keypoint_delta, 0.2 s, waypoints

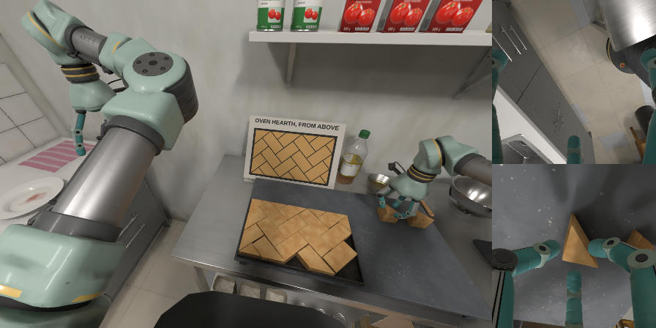R 512 508 385, 0 100 0, 89 0 -47, 36, tips 0 -26 146, 23 13 147, -22 13 147. L -364 251 429, 0 100 0, 99 0 -14, 142, tips 0 82 147, 71 -41 147, -71 -41 147. Base. Camera 631, 0 63 78, 100 0 0

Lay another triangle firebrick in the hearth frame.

R500507500505500499497500503i500500499m500500499 L500500500500500500500500500 B500500500
